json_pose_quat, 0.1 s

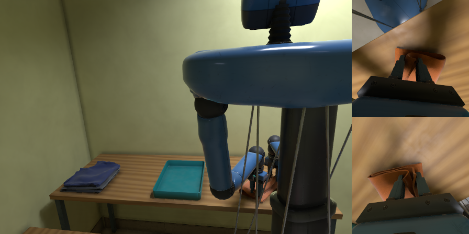R 401 -266 37, -2 1 -100, -84 -54 2, 32. L 300 -98 39, 0 -2 -100, 85 53 -1, 32. Base. Camera -632 461 746, 95 -16 -25, -18 -98 -7
{"right": {"position": [0.401, -0.266, 0.037], "rotation": [0.003, 0.876, -0.482, -0.012], "gripper": 0.032}, "left": {"position": [0.300, -0.098, 0.039], "rotation": [0.007, 0.482, 0.876, -0.010], "gripper": 0.032}, "base": [0.000, 0.000, 0.000]}

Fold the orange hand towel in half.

{"right": {"position": [0.398, -0.268, 0.039], "rotation": [0.015, 0.876, -0.482, -0.018], "gripper": 0.050}, "left": {"position": [0.298, -0.100, 0.040], "rotation": [-0.001, 0.482, 0.876, -0.022], "gripper": 0.050}}
